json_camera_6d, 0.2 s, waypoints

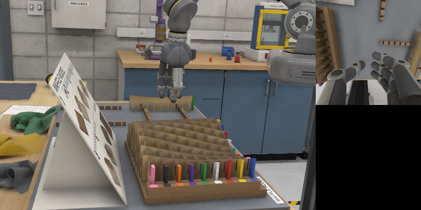R 48 -38 1229, -8 94 34, -18 -35 92, 16, tips 0 -21 176, 30 18 178, 0 18 178, -30 19 178. Base. Camera 428, 5 -96 -27
{"arm": {"position": [0.048, -0.038, 1.229], "rotation": [-0.981, -0.011, -0.195, -0.179, -0.349, 0.920], "gripper": 0.016, "thumb": [0.000, -0.021, 0.176], "index": [0.030, 0.018, 0.178], "middle": [0.000, 0.018, 0.178], "ring": [-0.030, 0.019, 0.178]}, "base": [0.000, 0.000, 0.000]}

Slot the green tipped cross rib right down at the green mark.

{"arm": {"position": [0.037, -0.045, 1.281], "rotation": [-0.981, -0.010, -0.194, -0.178, -0.352, 0.919], "gripper": 0.016, "thumb": [0.000, -0.021, 0.176], "index": [0.030, 0.019, 0.178], "middle": [0.000, 0.018, 0.178], "ring": [-0.030, 0.019, 0.178]}, "base": [0.000, 0.000, 0.000]}
